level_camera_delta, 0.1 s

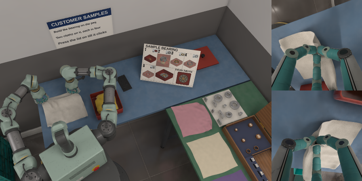R -435 1449 913, 0 100 0, 1 0 -100, 2, tips 0 -11 144, 8 3 143, -7 4 142. L -647 1442 834, 0 100 0, -54 0 84, 2, tips 0 10 144, 7 -3 143, -8 -4 143. Base. Camera 1560, 0 84 54, 100 -1 0

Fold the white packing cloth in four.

R502500497500500500498t500513492i483492489m515491490 L501500497500500500499t500488493i483509488m517510488 B500500500
